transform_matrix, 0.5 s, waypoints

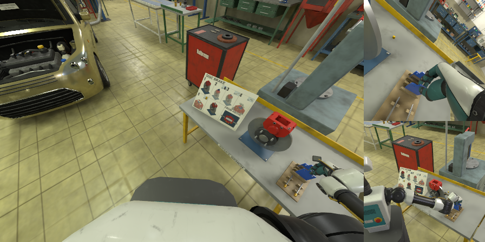R 267 -697 861, 1 0 -100, 66 -75 1, 0, tips 15 38 124, 24 53 126, 6 53 125, -10 40 58, -21 40 54. Base. Camera 63 -4 1553, 59 4 -80, 5 -100 -1
matrix: 0.751 0.660 0.007 0.267 0.660 -0.751 -0.005 -0.697 0.002 0.008 -1.000 0.861; gripper: 0.000; thumb: 0.015 0.038 0.124; index: 0.024 0.053 0.126; middle: 0.006 0.053 0.125; ring: -0.010 0.040 0.058; little: -0.021 0.040 0.054
base: 0.000 0.000 0.000

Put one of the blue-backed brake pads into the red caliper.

matrix: 0.751 0.661 -0.002 0.268 0.661 -0.751 -0.003 -0.698 -0.004 0.001 -1.000 0.875; thumb: 0.017 0.055 0.118; index: 0.022 0.044 0.122; middle: 0.005 0.045 0.121; ring: -0.010 0.041 0.057; little: -0.021 0.041 0.052
